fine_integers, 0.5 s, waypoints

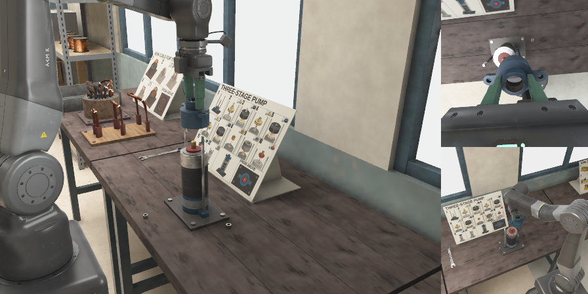R 482 124 331, 0 0 -100, 0 -100 0, 46. Base. Camera 32 -769 606, 47 80 -37, 86 -51 0
48226,12405,33060,31377,-61,17,4566,0,0,0

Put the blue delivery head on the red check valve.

49384,15530,30822,31412,-54,38,3561,-3,-14,1
